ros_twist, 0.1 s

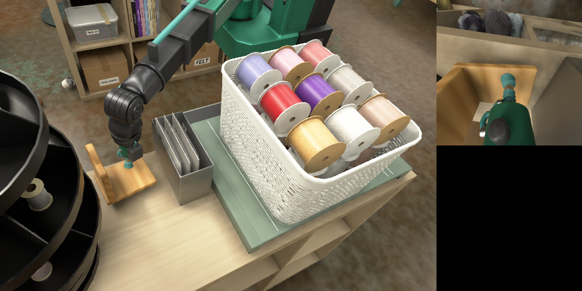R 601 444 800, 10 8 -99, -93 -34 -12, 0. Camera 654 918 1450, -36 -53 -77, -89 45 10

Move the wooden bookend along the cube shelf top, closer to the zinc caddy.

twist: {linear: {x: -0.010, y: 0.080, z: -0.007}, angular: {x: 0.00, y: 0.00, z: 0.00}}
gripper: {position: 0.000}
